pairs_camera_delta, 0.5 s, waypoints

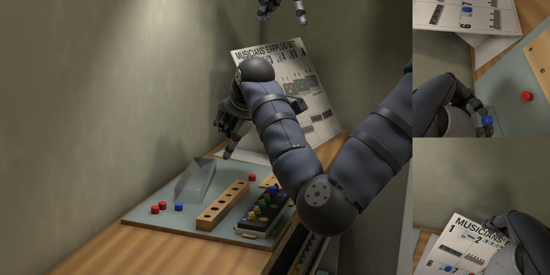R 171 -270 1384, -3 96 26, -74 -20 65, 96, tips 15 -12 123, 21 106 124, 4 106 125, -13 107 122, -28 104 102. L 47 29 1292, -36 87 33, -13 31 -94, 4, tips 15 -32 124, 16 -58 125, 7 -44 67, -10 -42 60, -21 -40 54. Camera 446, 3 -96 -27

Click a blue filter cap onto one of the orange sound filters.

R: position x=+0 y=+0 z=+0 | L: position x=+20 y=+20 z=-66 rotation rx=-0.5 ry=+16.0 rz=+4.4 grip=-4 thumb thumb_x=+1 thumb_y=-9 thumb_z=-2 index index_x=+1 index_y=+7 index_z=-2 middle middle_x=+0 middle_y=-1 middle_z=-4 ring ring_x=+0 ring_y=-1 ring_z=-4 little little_x=+0 little_y=-2 little_z=-3
